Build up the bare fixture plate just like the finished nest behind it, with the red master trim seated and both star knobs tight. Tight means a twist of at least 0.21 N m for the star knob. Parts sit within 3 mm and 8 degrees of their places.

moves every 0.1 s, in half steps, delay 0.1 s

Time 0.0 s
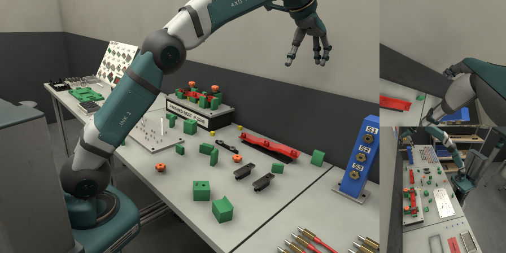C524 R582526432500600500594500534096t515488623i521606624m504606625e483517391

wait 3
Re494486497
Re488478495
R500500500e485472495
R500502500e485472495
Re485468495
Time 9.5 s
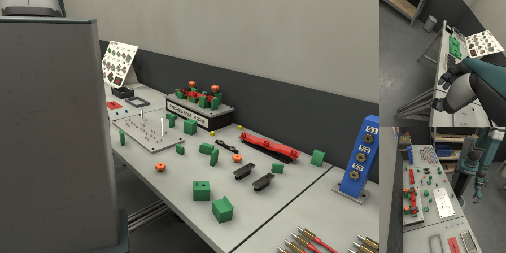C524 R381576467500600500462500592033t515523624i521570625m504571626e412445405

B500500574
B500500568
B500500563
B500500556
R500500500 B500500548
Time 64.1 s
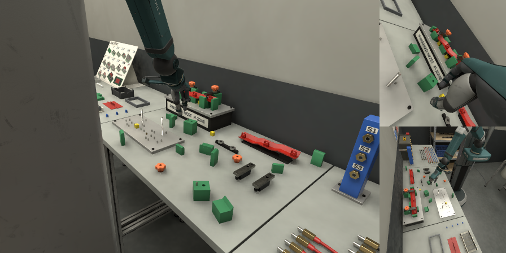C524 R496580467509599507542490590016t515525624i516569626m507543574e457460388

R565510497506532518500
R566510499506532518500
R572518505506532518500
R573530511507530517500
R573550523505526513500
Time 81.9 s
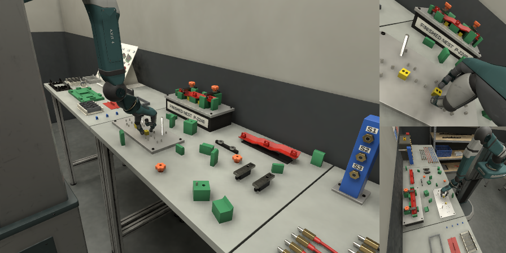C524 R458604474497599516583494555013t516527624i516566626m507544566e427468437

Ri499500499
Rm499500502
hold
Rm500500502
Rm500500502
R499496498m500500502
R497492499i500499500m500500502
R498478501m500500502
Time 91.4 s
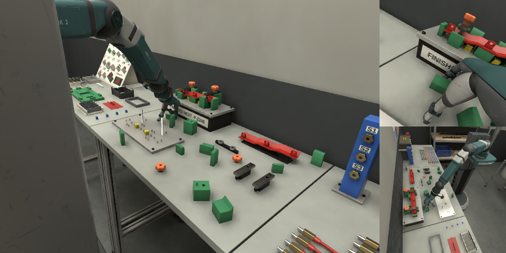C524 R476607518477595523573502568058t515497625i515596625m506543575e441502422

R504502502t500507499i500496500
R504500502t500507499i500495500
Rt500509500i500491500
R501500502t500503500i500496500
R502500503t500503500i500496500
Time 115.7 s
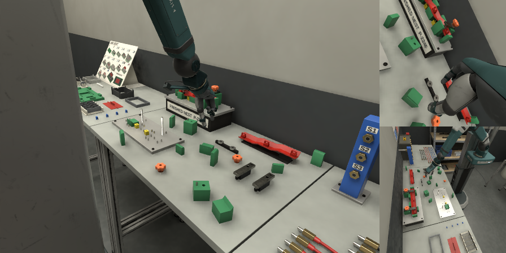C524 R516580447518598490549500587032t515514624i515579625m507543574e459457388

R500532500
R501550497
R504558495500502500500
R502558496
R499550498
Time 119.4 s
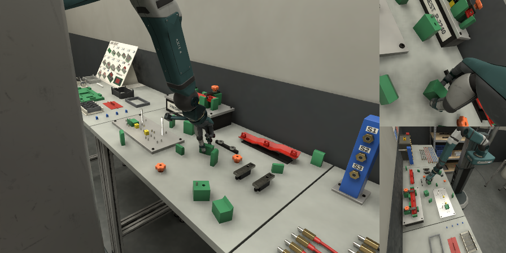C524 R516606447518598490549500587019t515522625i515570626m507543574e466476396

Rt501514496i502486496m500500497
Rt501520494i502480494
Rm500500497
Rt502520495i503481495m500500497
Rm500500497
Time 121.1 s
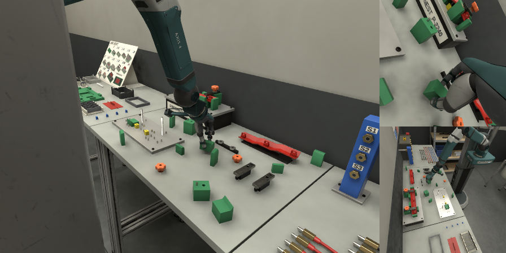C524 R516599447518598490549500587017t515524624i515569625m507545563e464469393

R495420459500506500500
R498432441500510500500
R507448424500512500500
R516464412500516500500
R522482406500518500500
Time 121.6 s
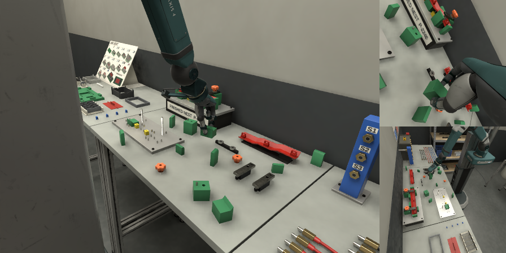C524 R516582433518598489555499583017t515524624i515569625m507545563e461453382

R526496404500518500500
R527502403500520500500
R527504403500520500500
R527502403500520500500
R527500403500520500500
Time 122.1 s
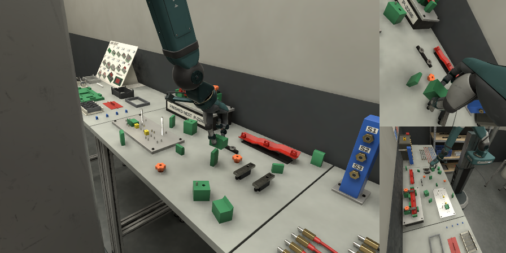C524 R522581410516598487569498573017t515524624i515569625m507545563e464450372

R524500410500520500500
R520500422500516500500
R517500442498512501500
R513500458498508501500
R508500477
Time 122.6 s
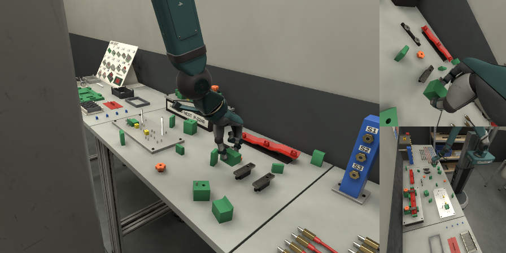C524 R527581391513598485579499562017t515524624i515568625m507545563e467449364

R503498489499502498500
hold
hold
hold
B504500500
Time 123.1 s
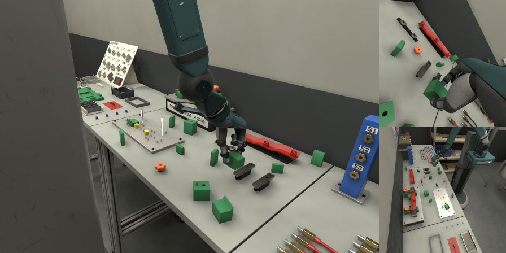C524 R528581389514598484579499561017t515524624i515568625m507545563e467449363

B512500500
B522500500
B532500501
B541500501
B548500502
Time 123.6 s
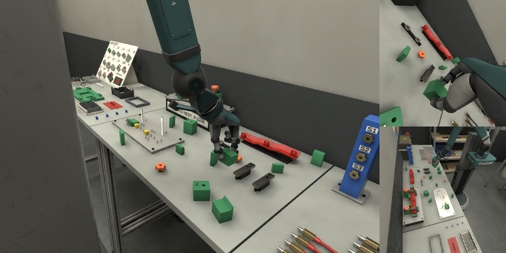C524 R522581397514598485579499561017t515524624i515568625m507545563e460449373

B555500501
B561500502
B566500501
B569500502
R500500500500500500500 B573500501
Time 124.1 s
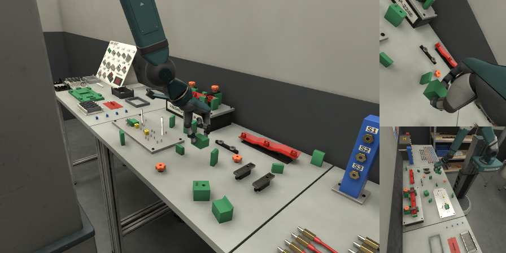C524 R500581423514598485579499561017t515524624i515568625m507545563e440449397

B574500501
B575500501
B573500502
B571500502
B567500501
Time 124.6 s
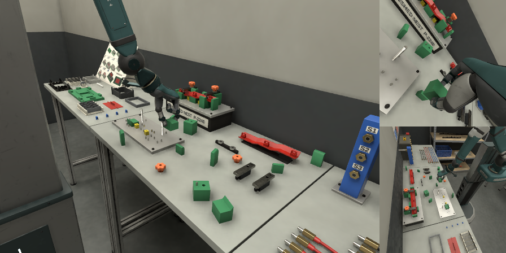C524 R478581450514598485579499562017t515524624i515568625m507545563e416449427

B563500501
B557500501
B551500501
B542500501
Rt503519495 B534500501
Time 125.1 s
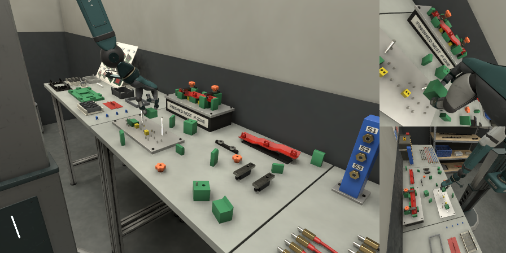C524 R459581474514598484579499562017t515524624i515568625m507545563e398449448

B526500501
B517500500
hold
hold
hold
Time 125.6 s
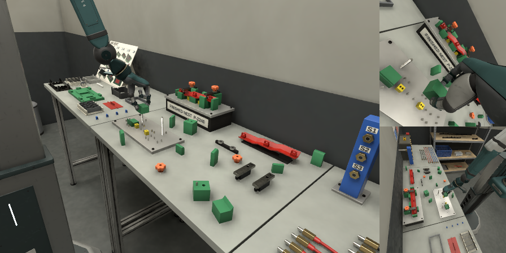C524 R453581481514598484578499562017t517524624i515568625m507545563e393449454

hold
hold
hold
hold
hold
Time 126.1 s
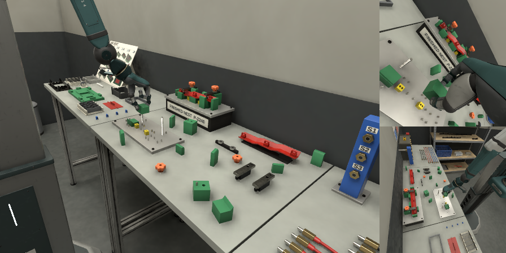C524 R453581481514598485578499562017t517524624i515568625m507545563e393449454

hold
R496510505500498500500
R492524507498496501500
R492540509498496501500
R493550508498496501500
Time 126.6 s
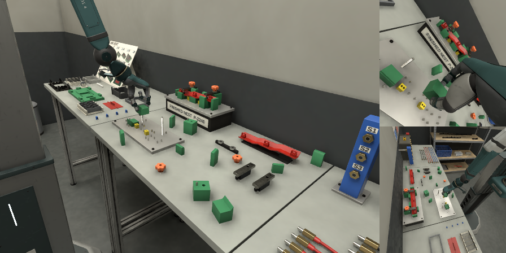C524 R452584482514598484577499563017t517524624i515568625m507545563e395452456

R496550505
R497544502
R498532501t500519495
R498522501
R500516500
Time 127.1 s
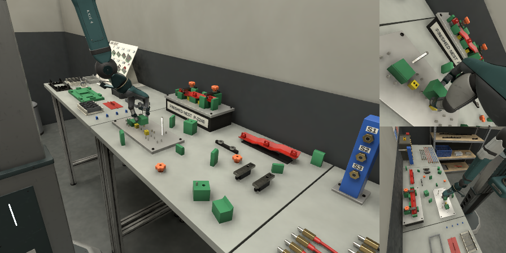C524 R452595483514598484577500564017t516524624i515568625m507545563e401459459

R500514500
R500512500
R498510501
R498508501
R498508501
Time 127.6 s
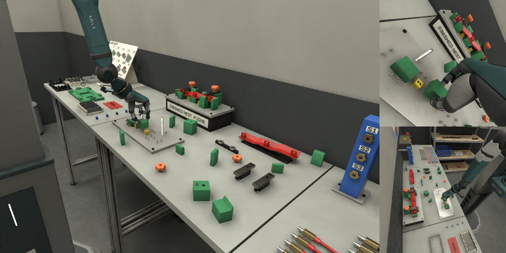C524 R451599483514598484577500564017t516524624i515568625m507545563e402462460

hold
hold
hold
R499500498
R501504497502502499500
R501506497
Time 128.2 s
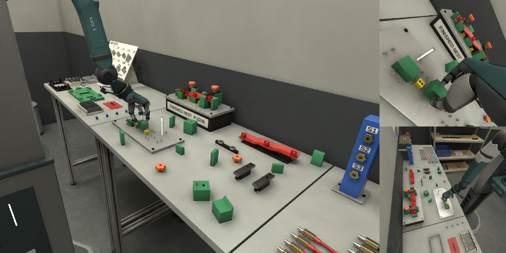C524 R451600483514598484577499564017t516524624i515568625m507545563e403463460

R498506497
R499504498
hold
R500500500
hold
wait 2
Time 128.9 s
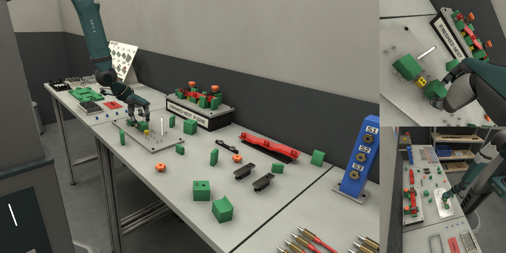C524 R451601482514598485577499564017t516524624i515568625m507545563e403464460

hold
R500502500
hold
R498502501
R500502500
R500504500
hold
R500504500
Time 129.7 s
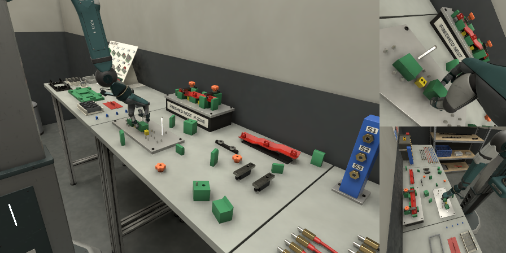C524 R451602483514598485577499564017t516524624i515568625m507545563e404464460

R499504498
R499504498
R499504498
R499504498
R502504499
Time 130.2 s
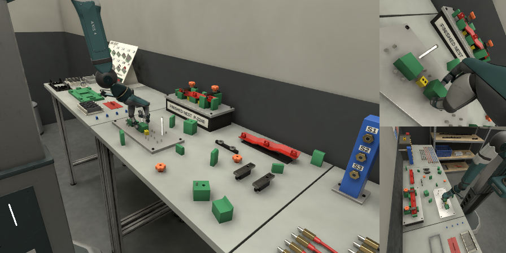C524 R451603482514598485577499564017t516524624i515568625m507545563e404465460

hold
R500502500
hold
hold
hold
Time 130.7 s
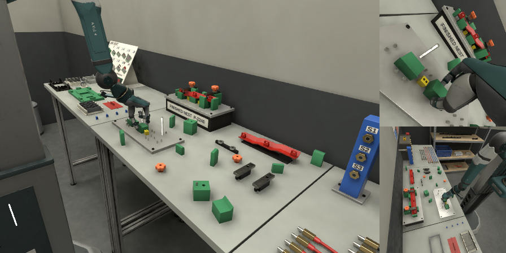C524 R451603483514598484577499564017t516524624i515569625m507545563e404466461

Rt501510498i501490498
Rt500499500i500499500
R502498499t500498500i500502500
Rt500496500i500504500
Rt500495500i500506500m500499503
Rt499495500m500499506
Rt499497500m500500507
Rm500500506
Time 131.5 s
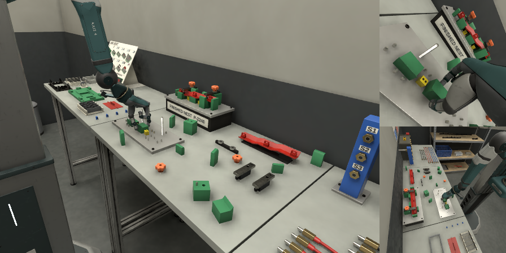C524 R452603482514598484577499564026t516518624i515575626m507544567e404465460

Rm499500506
hold
hold
Rm500500501
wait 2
R499496498
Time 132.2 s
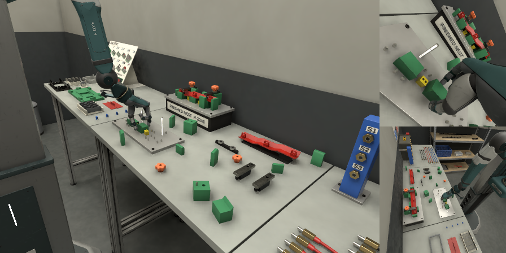C524 R452603482514598484577499564027t515517624i515576626m506543574e404465460

R499482498e500482500
R500464500e500466500
R500452500e498452501
R500448500e497450499
R500448500e497450499
